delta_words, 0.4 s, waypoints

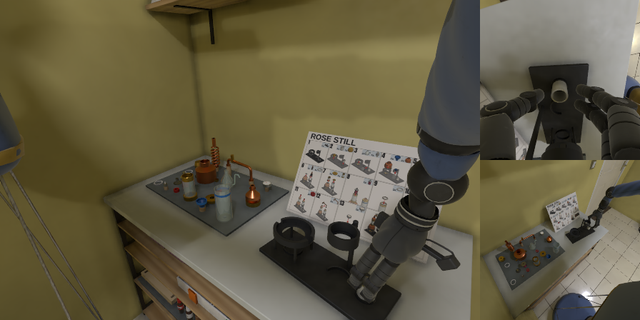R 265 457 400, -13 98 17, -84 -2 -55, 56, tips 0 -40 176, 15 39 178, -15 39 178. Base. Camera 535, -2 38 92, 100 5 0

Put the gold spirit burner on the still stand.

R right 2 up 61 near 9 tipnear 1 cw 7 tipright 1 open 8t500496500i500505500m500504500 B500500500
